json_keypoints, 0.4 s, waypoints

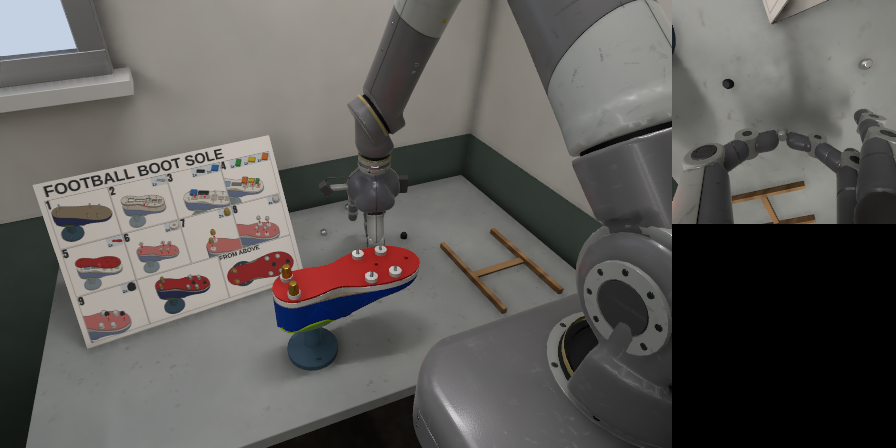R 588 9 72, 1 0 -100, 95 -31 1, 9, tips 0 -19 158, 30 99 175, 0 13 161, -30 100 175. Base. Camera -78 331 656, 76 -28 -59, -36 -93 -2
{"arm": {"points": [587.0, 9.6, 192.0, 574.8, 13.9, 71.8, 601.9, 5.0, 72.2], "thumb": [0.0, -18.7, 158.2], "index": [30.3, 99.4, 174.6], "middle": [0.0, 13.2, 160.6], "ring": [-30.3, 99.6, 174.5]}, "base": [0.0, 0.0, 0.000]}

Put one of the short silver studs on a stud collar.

{"arm": {"points": [555.5, 32.6, 258.9, 545.8, 30.6, 138.9, 565.4, 34.2, 138.9], "thumb": [0.0, -13.4, 155.5], "index": [30.3, 97.4, 175.2], "middle": [0.0, 5.7, 156.5], "ring": [-30.3, 94.5, 176.2]}, "base": [0.5, 0.1, 0.000]}
